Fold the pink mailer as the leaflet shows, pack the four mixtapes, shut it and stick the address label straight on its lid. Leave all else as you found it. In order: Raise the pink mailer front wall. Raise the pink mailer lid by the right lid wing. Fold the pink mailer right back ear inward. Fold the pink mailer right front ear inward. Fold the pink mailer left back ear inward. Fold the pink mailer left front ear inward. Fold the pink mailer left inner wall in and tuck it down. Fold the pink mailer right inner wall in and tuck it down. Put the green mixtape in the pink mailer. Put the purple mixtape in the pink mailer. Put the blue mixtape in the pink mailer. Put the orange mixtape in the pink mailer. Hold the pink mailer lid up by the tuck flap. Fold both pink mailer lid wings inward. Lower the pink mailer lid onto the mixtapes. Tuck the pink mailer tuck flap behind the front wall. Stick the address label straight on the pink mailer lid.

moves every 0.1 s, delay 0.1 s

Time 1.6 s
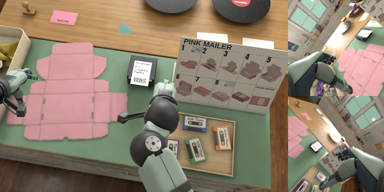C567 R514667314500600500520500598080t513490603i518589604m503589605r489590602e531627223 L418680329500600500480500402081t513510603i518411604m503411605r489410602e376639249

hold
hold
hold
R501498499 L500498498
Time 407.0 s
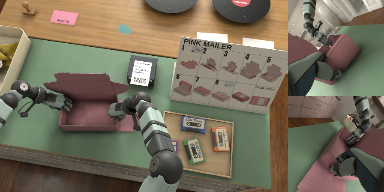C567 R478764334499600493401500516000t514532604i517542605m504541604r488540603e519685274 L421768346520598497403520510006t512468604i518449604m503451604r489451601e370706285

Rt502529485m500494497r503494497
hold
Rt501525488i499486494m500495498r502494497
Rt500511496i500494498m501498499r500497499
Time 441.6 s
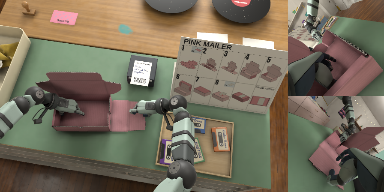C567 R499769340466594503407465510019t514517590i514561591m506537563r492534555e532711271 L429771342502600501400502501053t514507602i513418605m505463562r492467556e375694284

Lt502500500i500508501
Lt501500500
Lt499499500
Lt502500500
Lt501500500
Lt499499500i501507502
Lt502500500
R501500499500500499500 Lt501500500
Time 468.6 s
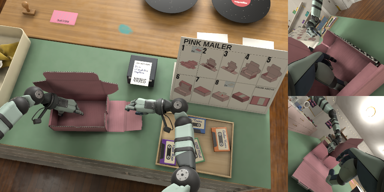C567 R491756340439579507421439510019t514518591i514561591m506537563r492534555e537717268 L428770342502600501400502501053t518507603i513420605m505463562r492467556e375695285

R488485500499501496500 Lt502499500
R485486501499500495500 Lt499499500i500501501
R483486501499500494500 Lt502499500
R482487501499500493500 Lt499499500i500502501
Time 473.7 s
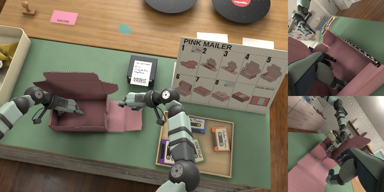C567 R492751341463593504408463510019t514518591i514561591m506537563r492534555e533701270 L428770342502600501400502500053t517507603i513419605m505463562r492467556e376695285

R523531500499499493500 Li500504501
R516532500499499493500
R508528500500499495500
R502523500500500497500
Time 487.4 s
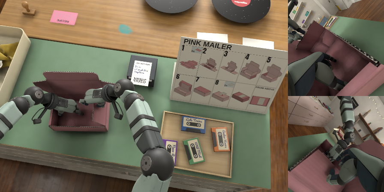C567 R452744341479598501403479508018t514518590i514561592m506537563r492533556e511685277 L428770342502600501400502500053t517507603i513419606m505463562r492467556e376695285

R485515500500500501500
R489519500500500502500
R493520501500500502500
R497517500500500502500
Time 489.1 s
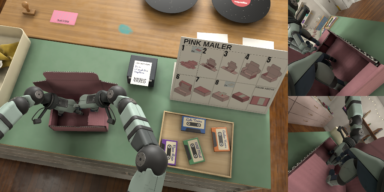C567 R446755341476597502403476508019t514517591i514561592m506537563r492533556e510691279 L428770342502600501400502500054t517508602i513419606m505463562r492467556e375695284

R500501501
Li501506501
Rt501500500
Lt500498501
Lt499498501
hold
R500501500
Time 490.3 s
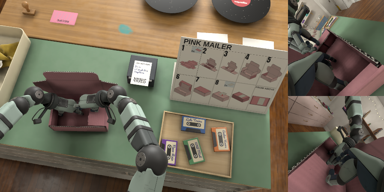C567 R446755341476597502403476508019t514517590i514561592m506537563r492533556e510691279 L428770342502600501400502500053t517507603i513419606m505463562r492467556e375695285

Lt499499500
Rt500500501 Lt500499500
Lt500499500
Lt502499501
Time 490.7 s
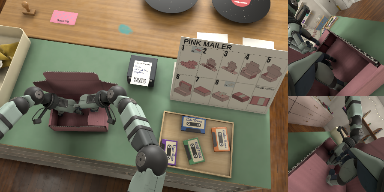C567 R446755341476597502403476508018t514518591i514561592m506537563r492533556e510691279 L428770342502600501400502500054t517508602i513419606m505463562r492467556e375695285

R500499501 Lt500498501
R501495503
R502488504500500502500t500499500 Lt499498500
R503481503 Lt500498500
R508475503500500503500 Lt499499500
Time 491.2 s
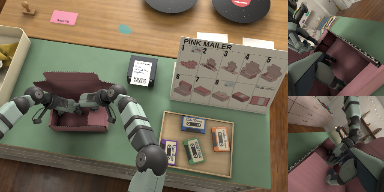C567 R447751342475597502404474508018t514518591i514561592m506537563r492533556e510689279 L428770342502600501400502500054t518508603i513419606m505463562r492467556e375695284

R516472501500500505500 Lt500499500
R525472501500500507500
R533478501500500507500
R541485502501500507500
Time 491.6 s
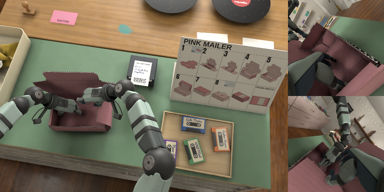C567 R455739342467595502406467508019t514517591i514561592m506537563r492533556e518688275 L428770342502600501400502500054t518508602i513419606m505463562r492467556e375695285

R548492501501500508500
R552497501500500508500
R551503501500500507500
R544506501500500506500
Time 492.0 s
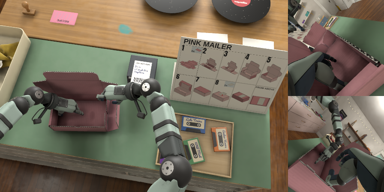C567 R475736343457590504410457508019t514517591i514561592m506537563r492533556e530695271 L428770342502600501400502500054t518508602i513419606m505463562r492467556e375695285

R535509501500500505500 Li500506501
R522508501500500503500
R509505500
Lt498498500
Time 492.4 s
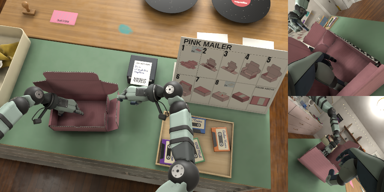C567 R489739343452587504413451508019t514517591i514561592m506537563r492533556e533702270 L428770342502600501400502500054t518508602i513420606m505463562r492467556e375695284

Lt499498501
R499500501
hold
Lt499498500
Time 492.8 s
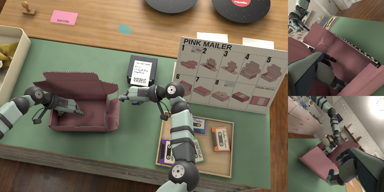C567 R489739343452587504413451508019t514517591i514561592m506537563r492533556e533702270 L429770342502600501400502500054t517508603i513420606m505463562r492467556e375695285

Lt498498500
hold
R498500501
Lt500498500
Lt499498500
Lt500498500i501506501
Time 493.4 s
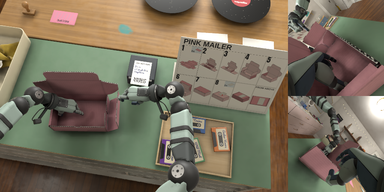C567 R488739343452587504413451508019t514517591i514561592m506537563r492533556e533702270 L428770342502600501400502500054t517508602i513420606m505463562r492467556e375695284

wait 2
Rt500499502i500502503m499500502
Rt500494509i500510510m499502514r500499508 Lt499498501
Rt500483513i501520512m498518533r499506529
Rt501476510i503522508m498538539r498534545
Rt499479504i504517502m499546528r498549538 Lt498498500
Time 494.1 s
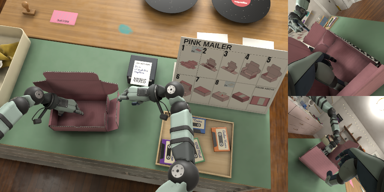C567 R488739343452587504413451508041t514506602i514577604m504544587r491534575e533702270 L429770342502600501400502500054t517508603i513420606m505463562r492467556e375695285

Rm500537510r499545518
Rm500521500r500525503
Rr500514498 Lt500498500
Rr500508498
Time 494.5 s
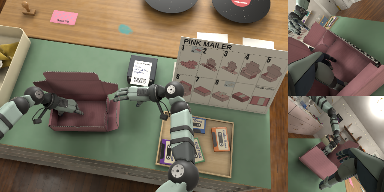C567 R488739343452587504413451508080t513490603i517589604m503588605r490584604e533702270 L428770342502600501400502500054t517508602i513420606m505463562r492467556e375695285

Rm500501500 Lt499498500
hold
Lt499498501
Lt498498501
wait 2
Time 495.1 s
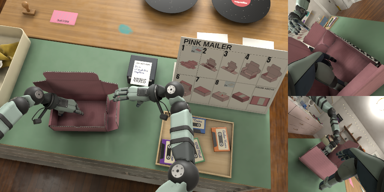C567 R488739343452587504413451508080t513490603i518589604m503590605r490590602e533702270 L429770342502600501400502500054t517508603i513420606m505463562r492467556e375695284

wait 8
Lt498498500
hold
hold
hold
hold
hold
hold
hold
R509507497500498502500i500497501m500499500r500499500
R518513494500497503500t500504501i500491501m500495500r500496500
R515518495500498503500t500507501i500488501m500492500r500493500
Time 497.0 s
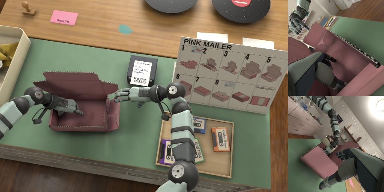C567 R492741342450586503414449506080t513490604i517586605m503588605r490588602e534705270 L428770342502600501400502500054t517508602i513420606m505463562r492467556e375695284

R504518498500499502500t499510501i500493501m500490500r500490500
R493518500500499502500t499508500i500495500m500489500r500489500
R487516501i500496500m500495500r500495500
R489510501t500505500m500495500r500496500
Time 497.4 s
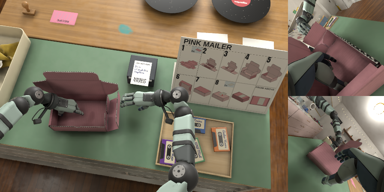C567 R491748341447585503415447505063t512501604i517576605m503577605r490577602e533711271 L428770342502600501400502500054t517508602i513420606m505463562r492467556e375695284

R495504500t500504500m500499500 Lt497498500
Rt501511500i500495500m500496500
Rt500502500i500498500m500499500
Rt500499500i500501500
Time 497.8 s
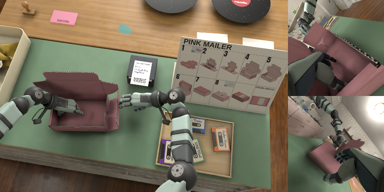C567 R490749341447585502415447505052t513508604i517572605m503574605r490575602e533711271 L428770342502600501400502500054t517508602i513420606m505463562r492467556e375695284

hold
hold
R500500500
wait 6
Li502506502
Lt497498501
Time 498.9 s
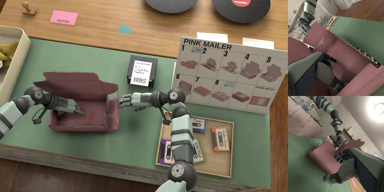C567 R490749341447585503415447505057t513505604i517574605m503574605r490575602e533711271 L428770342502600501400502500054t517508602i513420606m505463562r492467556e375695284

Li502506501
Li501505501
Lt496498500i501504500
Li501503500
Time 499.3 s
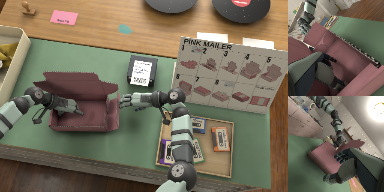C567 R490749341447585503415447505057t513505604i517574605m503574605r490575602e533711271 L428770342502600501400502500053t517508603i513420606m505463562r492467556e375695284

Li501503500
Lt497498501i501503501
Lt497498500
hold
hold
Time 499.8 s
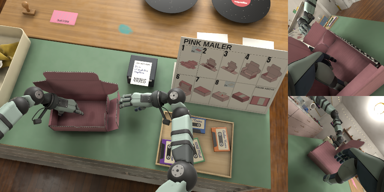C567 R490749341447585503415447505057t513505604i517574605m503574605r490575602e533711271 L428770342502600501400502500053t517507603i513419606m505463562r492467556e375695284

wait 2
Li501503500
hold
Li501502500
hold
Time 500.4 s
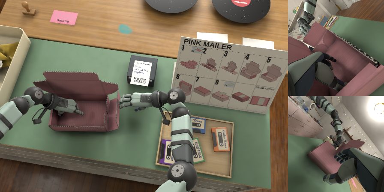C567 R490749341447585503415447505057t513505604i517574605m503574605r490575602e533711271 L428770342502600501400502500054t517507602i513419605m505463562r492467556e375695284

R498499501 Li501503501
R494498501
R489497501 Li501504501
R484496500500500499500
R481496500 Lt496498501i501505501
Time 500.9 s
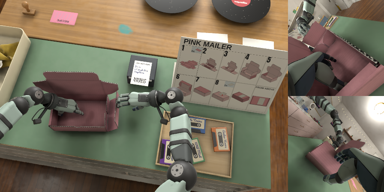C567 R486748341447585503415447505057t513505604i517574605m503574605r490575602e532708271 L428770342502600501400502500054t517507602i513419606m505463562r492467556e375695284

R481497500500500498500
R481498501
R480498502500500497500 Lt496498500i501505501
R479499501499500497500
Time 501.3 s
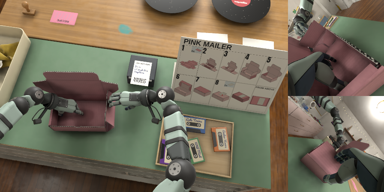C567 R478747341450586503414450505057t513505604i517574605m503574605r490575602e530704272 L428770342502600501400502500053t517508603i513419606m505463562r492467556e375695284

R479498501500500497500
R478500501500500496500 Lt497498500
R478502501500500494500 Li501506501
R478505501499500494500i501500500
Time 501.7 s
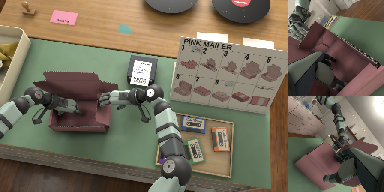C567 R469747342455589502411455505057t513505604i517574605m503574605r490575602e526699274 L428770342502600501400502500054t516508602i513419606m505463562r492467556e375695284

R480507501499500494500
R482509501500500492500 Lt496498500
R486511501500500489500e486489504
R490512501499500488500
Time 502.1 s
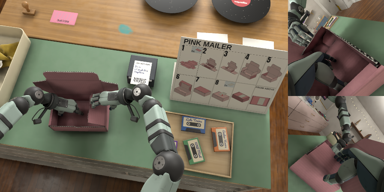C567 R462750342466594502406466505056t513505604i518574605m503574605r490575602e520695276 L428770342502600501400502500054t516508602i513419606m505463562r492467556e375695284

R494513500499500489500i499500500
R497512500500500491500
R499512500500500492500
R500511500499500493500m500501501
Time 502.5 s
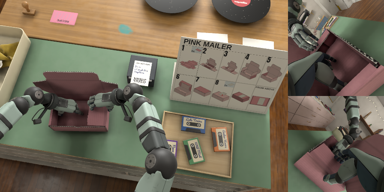C567 R461755342480598501402480505057t513505604i517574605m503574605r490575602e515692278 L428770342502600501400502500054t516508602i513419606m505463562r492467556e375695284

R501512500499500494500
R502511500500500495500
R501509500500500496500
R501506501m501499500
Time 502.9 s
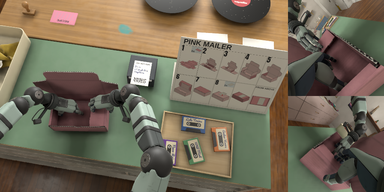C567 R462759342487599501401487505057t513505604i517574605m503575606r490575602e512691278 L428770342502600501400502500054t516508602i513419606m505463562r492467556e375695284

hold
hold
hold
Rm500498499
hold
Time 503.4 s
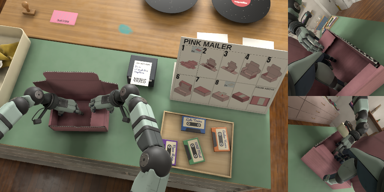C567 R462760342487599501401487505057t513505604i517574605m504575606r490575602e512691278 L428770342502600501400502500054t516508602i513419606m505463562r492467556e375695284

hold
Rm500499500 Li502506502
hold
Li502506501
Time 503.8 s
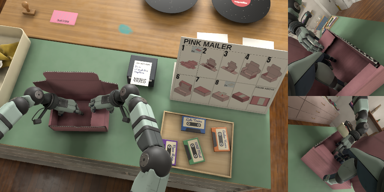C567 R462760342487599501401487505057t513505604i517574605m504574605r490575602e512691278 L428770342502600501400502500054t516507602i513419606m505463562r492467556e375695284

hold
Rm499499501 Li502505501
hold
hold
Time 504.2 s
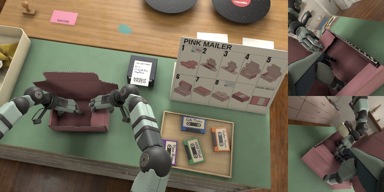C567 R462760342487599501401487505057t513505604i517574605m503574605r490575602e512691278 L428770342502600501400502500054t516507602i513419606m505463562r492467556e375695284

hold
Li502504501
Li501504501
Li501503500
hold
Li501502500
Rm501500500 Lt496498501
